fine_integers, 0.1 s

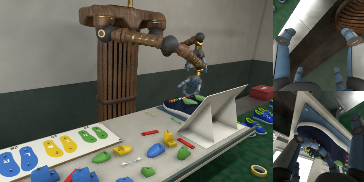R 485 246 81, 18 -64 -75, 97 1 23, 5, tips 0 -12 162, 132 0 168, 0 13 163, -131 0 169. L 267 605 220, 0 0 -100, 0 -100 0, 195, tips 0 110 179, 110 0 179, 0 -110 179, -110 0 179. Base. Camera 1336 -947 557, -74 60 -31, 62 79 4
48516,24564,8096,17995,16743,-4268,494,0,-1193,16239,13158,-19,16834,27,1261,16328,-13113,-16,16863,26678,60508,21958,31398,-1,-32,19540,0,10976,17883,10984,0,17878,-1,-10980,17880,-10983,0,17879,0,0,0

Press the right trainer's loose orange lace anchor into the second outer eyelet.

48534,24542,8066,18000,16745,-4266,0,0,-644,15887,12366,-19,17306,29,265,15529,-12281,-16,17379,26682,60515,21954,31401,-1,-41,19540,0,10976,17883,10985,0,17878,-1,-10980,17880,-10983,0,17879,16,9,2
